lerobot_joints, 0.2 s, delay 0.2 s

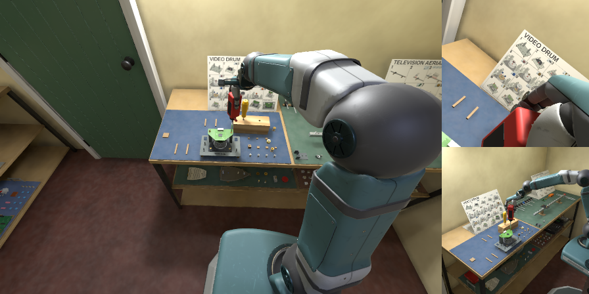R joints -22 14 100 29 14, 581 240 278, -3 14 -99, 98 20 0, 35, tips 0 19 122, 21 65 125, 6 73 125. Torso joints 571. Base. Head 10 53. Camera 11 185 729, 59 11 -80, 18 -98 0
{"j1.pos": -22.5, "j2.pos": 13.6, "j3.pos": 100.1, "j4.pos": 28.7, "j5.pos": 13.6, "grip.pos": 36, "thumb_x.pos": 0.2, "thumb_y.pos": 19.2, "thumb_z.pos": 122.0, "index_x.pos": 21.4, "index_y.pos": 65.2, "index_z.pos": 125.0, "middle_x.pos": 6.1, "middle_y.pos": 72.8, "middle_z.pos": 125.5, "t1.pos": 571.4, "forward.pos": 0.0, "left.pos": 0.0, "turn_left.pos": 0.0, "pan.pos": 10.1, "tilt.pos": 52.9}

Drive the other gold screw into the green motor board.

{"j1.pos": -23.2, "j2.pos": 14.5, "j3.pos": 97.5, "j4.pos": 31.8, "j5.pos": -1.7, "grip.pos": 22, "thumb_x.pos": 14.8, "thumb_y.pos": 47.1, "thumb_z.pos": 116.9, "index_x.pos": 20.1, "index_y.pos": 51.1, "index_z.pos": 120.3, "middle_x.pos": 4.7, "middle_y.pos": 60.3, "middle_z.pos": 122.3, "t1.pos": 571.2, "forward.pos": 0.0, "left.pos": 0.0, "turn_left.pos": 0.0, "pan.pos": 10.0, "tilt.pos": 52.9}
